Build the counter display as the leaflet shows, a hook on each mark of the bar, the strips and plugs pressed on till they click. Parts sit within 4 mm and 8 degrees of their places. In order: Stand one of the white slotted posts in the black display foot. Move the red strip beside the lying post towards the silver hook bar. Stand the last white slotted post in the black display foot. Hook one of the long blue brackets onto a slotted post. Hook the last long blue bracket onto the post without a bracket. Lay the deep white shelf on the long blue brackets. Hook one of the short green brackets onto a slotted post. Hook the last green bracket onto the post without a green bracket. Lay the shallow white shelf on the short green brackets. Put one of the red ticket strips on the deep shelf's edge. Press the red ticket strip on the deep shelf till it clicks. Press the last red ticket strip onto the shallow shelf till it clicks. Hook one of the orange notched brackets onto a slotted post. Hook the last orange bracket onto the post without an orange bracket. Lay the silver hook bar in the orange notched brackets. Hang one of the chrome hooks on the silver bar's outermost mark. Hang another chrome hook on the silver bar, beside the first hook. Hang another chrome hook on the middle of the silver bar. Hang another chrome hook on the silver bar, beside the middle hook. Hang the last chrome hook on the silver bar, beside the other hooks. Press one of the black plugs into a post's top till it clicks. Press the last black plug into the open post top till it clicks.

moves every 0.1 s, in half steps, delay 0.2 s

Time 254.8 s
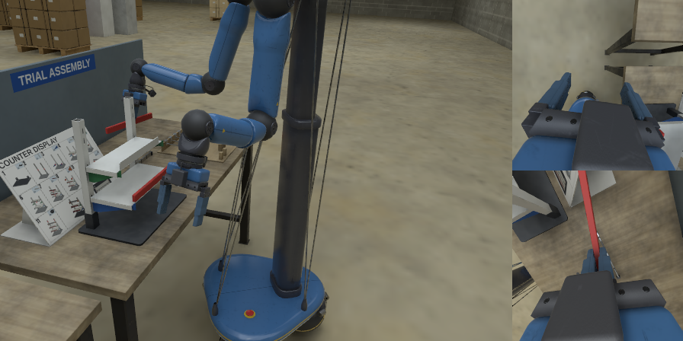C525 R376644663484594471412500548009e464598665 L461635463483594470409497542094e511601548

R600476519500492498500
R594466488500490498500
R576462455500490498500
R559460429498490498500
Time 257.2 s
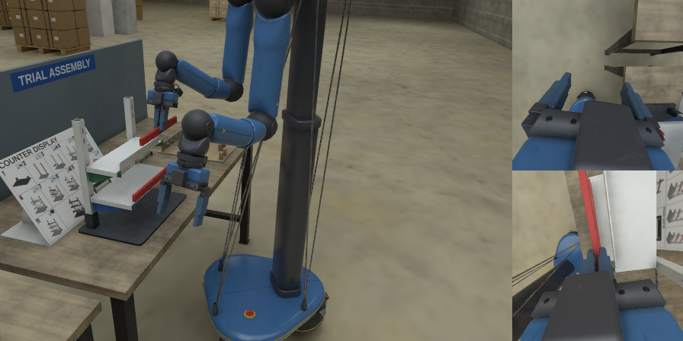C525 R423622585492594467403500525009e481601654 L461635463483594470409497542094e511601548

R455510440494500501500
R452510437494500503500
R462516453
R477522473496502501500
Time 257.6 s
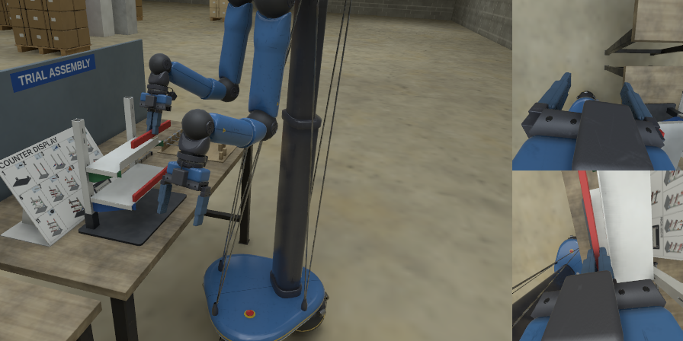C525 R417624576491593464403500525009e476600649 L462635464483594470409497542094e511601548

R491518489
R498512500
R500508502
R498504502
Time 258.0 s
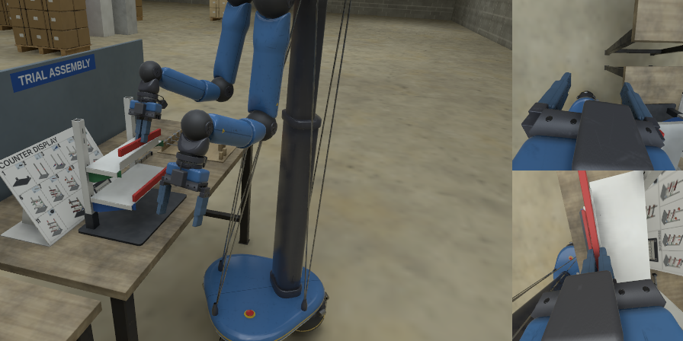C525 R411628569490592461403500526009e472599645 L461635463483594470409497542094e511601548

R496502501
R496502501
R496502501
R496502501
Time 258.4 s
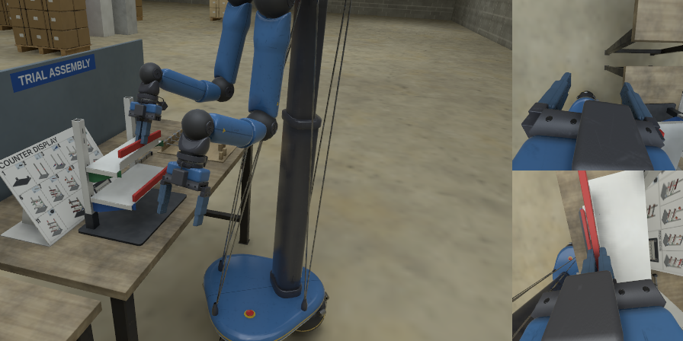C525 R411629569489592462404500526009e472599645 L462635464483594470409497542094e511601548

R498504500
R502504498
R503504494
R501502492
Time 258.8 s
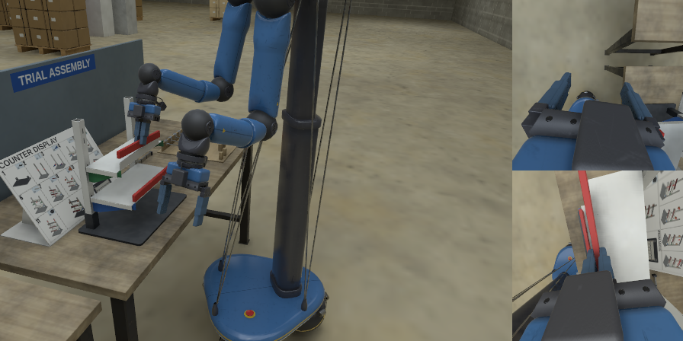C525 R410630569489592461404500526009e472599645 L461635463483594470409497542094e511601548

R501500492
R501498494
R501500496502500500500
R501502496504500499500
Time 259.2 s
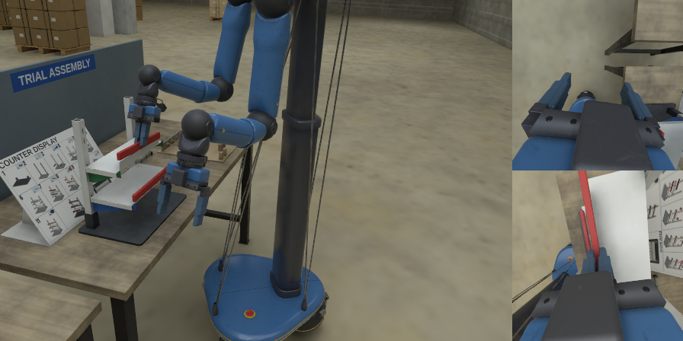C525 R410631568489592462403500526009e472599645 L461635464483594470409497542094e511601548

R500504498506500499500
R500506498506500499500
R502508500504500499500
R502510502502500498500
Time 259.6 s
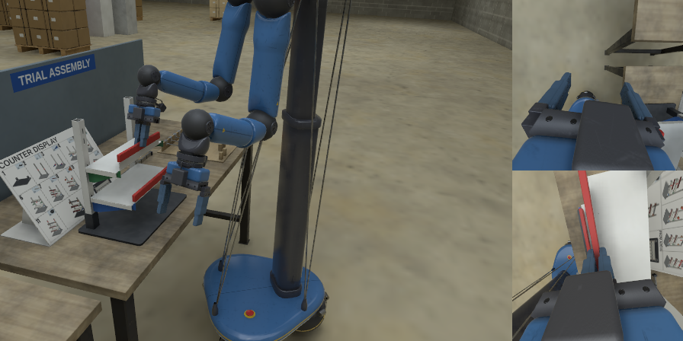C525 R410631568490593465403499526009e471598643 L461635464483594470409497542094e511601548

R502510502
hold
hold
hold
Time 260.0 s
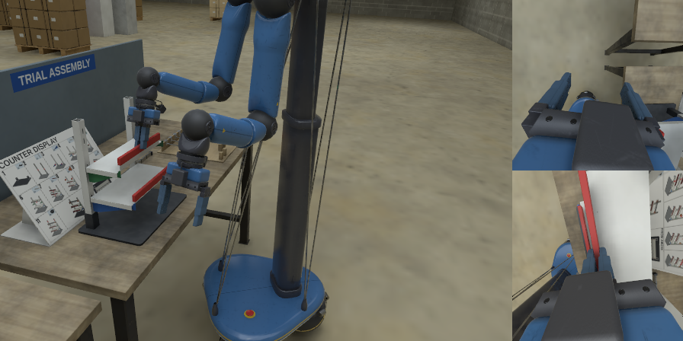C525 R410633568491594467403500526009e471598643 L461635463483594470409497542094e511601548

R501500504
R501502506
R501502504
hold
hold
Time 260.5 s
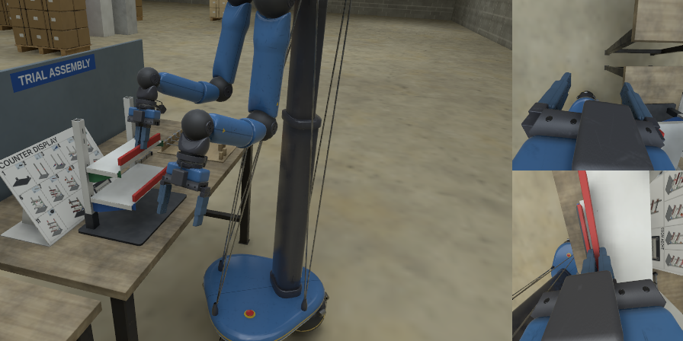C525 R410634569491594467403500526009e471598644 L461635463483594470409497542094e511601548

R500504502
R498508500
R498510500
R498508500
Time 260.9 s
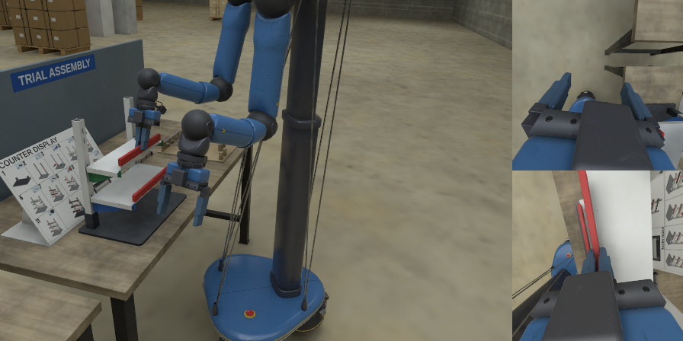C525 R410635569491594467403500526009e471598644 L461635463483594470409497542094e511601548

hold
hold
hold
R500506500
R500510500
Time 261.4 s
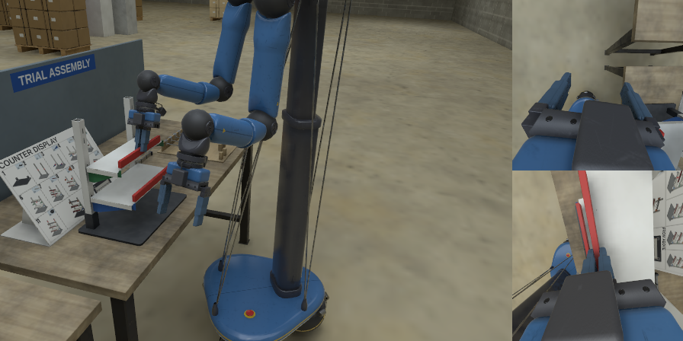C525 R410636569491594467403500526009e471598644 L462635463483594470409497542094e511601548

hold
hold
hold
R498500500500500500515
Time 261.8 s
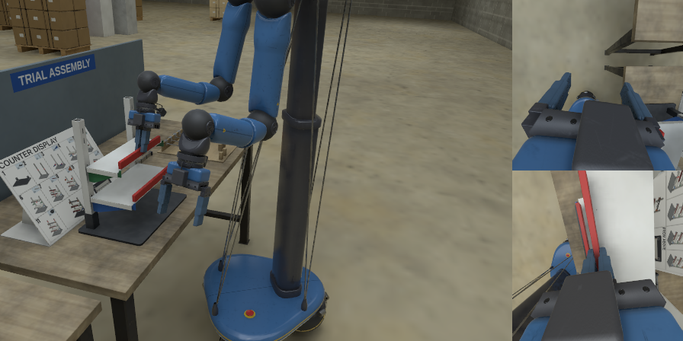C525 R410636569491594467403499526009e471598644 L462635463483594470409497542094e511601548

R498500500500500500513
hold
hold
hold
hold
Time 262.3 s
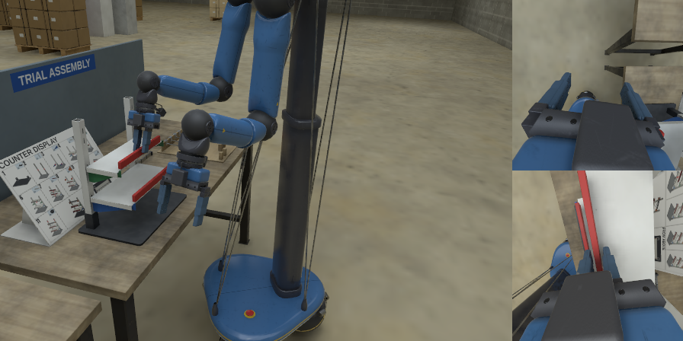C525 R410637569490594467403499526022e471598644 L461635463483594470409497542094e511601548

R502490500
R504474501
R522462501
R550460500500502500500
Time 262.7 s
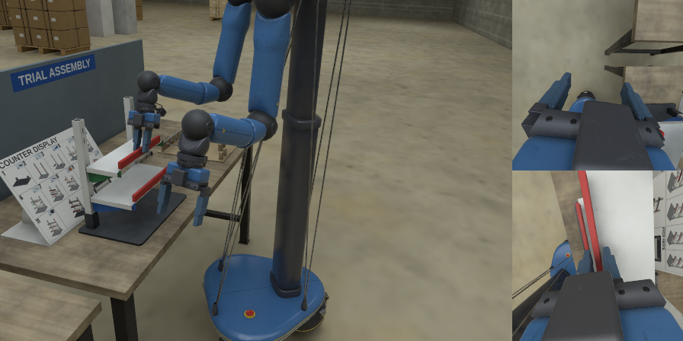C525 R410636569491594467403499526022e471598644 L462635463483594470409497542094e511601548

R549466524500508500500
R516474567500514500500
R486482597500518498500
R474486606502518498500
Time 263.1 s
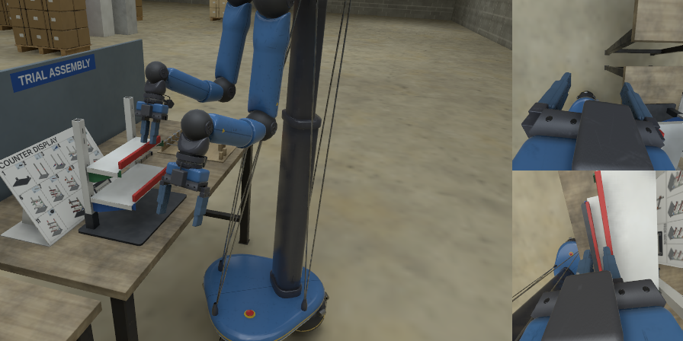C525 R418628571489594467404499529022e475599646 L461635463483594470409497542094e511601548

R472488605502518498500
R472492607502518500500
R478496606502518500500
R485500605502520500500
